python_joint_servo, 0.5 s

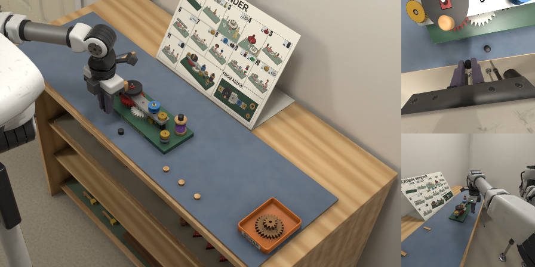R joints -78 91 81 140 83 95 118, 547 44 77, 0 0 -100, 0 -100 0, 15. Torso joints 593. Base. Camera -184 -929 1235, 53 45 -72, 69 -72 5
arm.servo_j([-1.363, 1.581, 1.415, 2.442, 1.447, 1.660, 2.057])
arm.gripper.move(0.015)
torso.move(0.593)
base.move(0.000, 0.000, 0.000)

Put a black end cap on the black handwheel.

arm.servo_j([-1.310, 1.709, 1.286, 2.305, 1.275, 1.683, 2.110])
arm.gripper.move(0.008)
torso.move(0.594)
